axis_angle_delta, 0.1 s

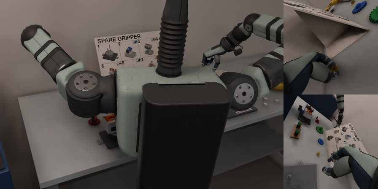R 431 -281 1018, 0 -1 -100, 42 91 -1, 10, tips 12 23 104, 12 56 105, 5 37 62, -8 34 55. L 604 247 849, 1 -1 -100, -61 79 -2, 15, tips 13 -25 104, 19 -54 105, 6 -52 105, -8 -34 49. Base. Camera -598 188 1520, 85 -16 -51, -15 -99 6

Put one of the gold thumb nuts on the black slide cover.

right position: 0.0 0.0 0.0; thumb: 0.0 0.0 0.0; index: 0.0 0.0 0.0; middle: 0.0 0.0 0.0; ring: 0.0 0.0 0.0
left position: -1.0 0.2 3.5; rotation: 0.00 0.12 -0.99 4.5; gripper: 0.1; thumb: 0.1 -1.0 -0.2; index: -0.1 0.5 -0.2; middle: 0.0 0.4 -0.1; ring: 0.0 -0.1 -0.2
base: 0.0 0.0 0.0
